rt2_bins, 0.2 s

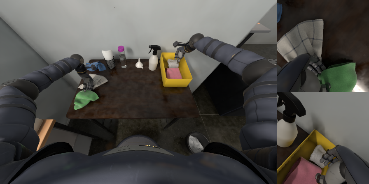R 719 -303 824, -7 -1 -100, 100 0 -7, 30, tips 15 24 124, 21 70 125, 4 69 125, -13 70 122, -28 71 110. L 507 385 720, -77 16 -62, -60 13 79, 35, tips 15 -22 124, 21 -73 125, 4 -71 125, -13 -72 122, -28 -74 109. Base. Head 0 57. Camera 120 0 1300, 54 0 -84, 0 -100 0

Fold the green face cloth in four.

0 128 128 128 128 128 128 174 128 128 128 128 128 128 128 128 128 128 128 128 128 128 128 128 128 127 128 128 128 176 128 127 128 128 129 128 128 128 128 128 129 128 128 129 128 128 128 128 128 128
